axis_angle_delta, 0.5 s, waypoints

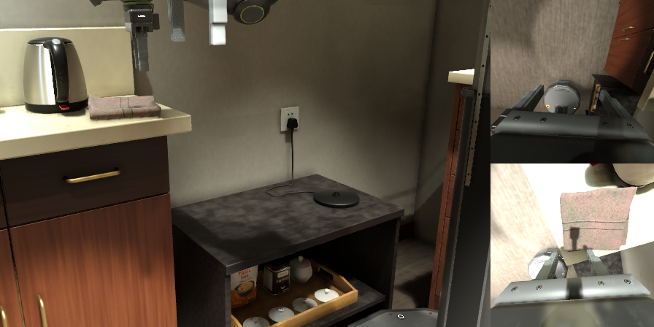R 508 -522 968, -1 1 -100, -24 -97 -1, 56. L 594 -92 1051, 0 0 -100, 0 -100 0, 110. Camera 939 555 1083, -53 -80 -30, -83 55 0

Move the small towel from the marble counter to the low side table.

right position: 3.5 -1.4 -2.9; rotation: -0.12 -0.16 -0.98 3.2
left position: 0.0 0.0 0.0
